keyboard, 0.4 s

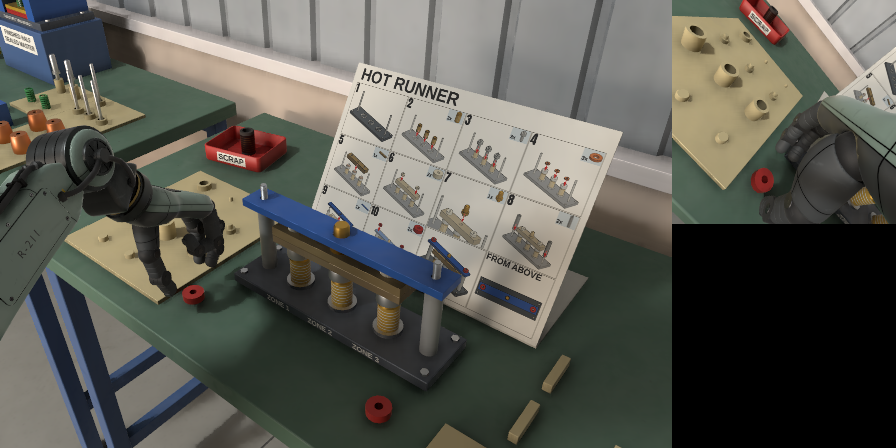R -218 538 685, 12 99 -6, 49 -1 87, 57, tips 20 18 149, 31 94 150, 8 95 150, -13 48 80. Base. Camera 597, 0 56 83, 100 1 0

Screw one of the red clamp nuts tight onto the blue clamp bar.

> f15 i3 j6
